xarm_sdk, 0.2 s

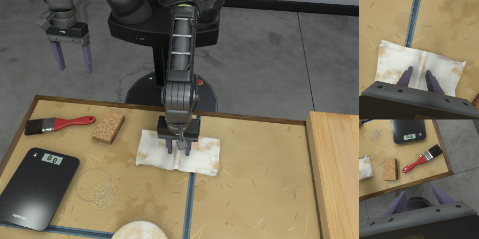R 477 -220 1018, 26 -1 -97, -5 -100 0, 80. L 666 133 899, 1 0 -100, 0 -100 0, 42. Camera 1075 187 1679, -55 -7 -83, -12 99 0
right.set_servo_cartesian([476.5, -219.6, 1017.6, 180.0, -15.2, -3.1])
right.set_gripper_position(615)
left.set_servo_cartesian([666.1, 133.1, 898.9, -180.0, -0.3, 0.2])
left.set_gripper_position(327)

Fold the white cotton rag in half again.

right.set_servo_cartesian([476.7, -219.4, 1017.7, 180.0, -15.2, -3.1])
left.set_servo_cartesian([665.6, 133.3, 895.2, -179.9, -0.1, 0.2])
left.set_gripper_position(308)
